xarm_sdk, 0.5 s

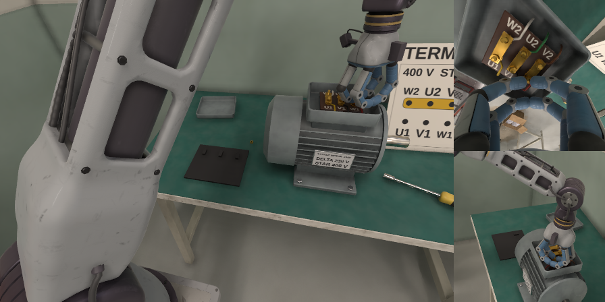R 791 -368 228, -12 -6 -99, 62 -78 -3, 4, tips 18 -11 131, 18 9 131, -18 6 130, -18 -6 130. Base. Camera 275 -214 535, 70 24 -68, 25 -96 -7
arm.set_servo_cartesian([791.3, -368.2, 228.4, -178.3, 7.8, 38.5])
arm.set_gripper_position(29)
arm.move_thumb(18.3, -11.1, 131.2)
arm.move_index(18.4, 9.2, 131.0)
arm.move_middle(-18.4, 6.3, 129.8)
arm.move_ring(-18.4, -6.3, 129.7)
base.move(0.0, 0.0, 0.0)

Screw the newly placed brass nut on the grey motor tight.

arm.set_servo_cartesian([787.1, -362.4, 227.4, -169.6, 7.9, 20.3])
arm.set_gripper_position(4)
arm.move_thumb(18.2, -7.2, 128.7)
arm.move_index(17.9, 2.5, 127.7)
arm.move_middle(-18.4, 3.0, 128.1)
arm.move_ring(-18.4, -3.0, 128.0)
base.move(0.1, 0.0, 0.0)
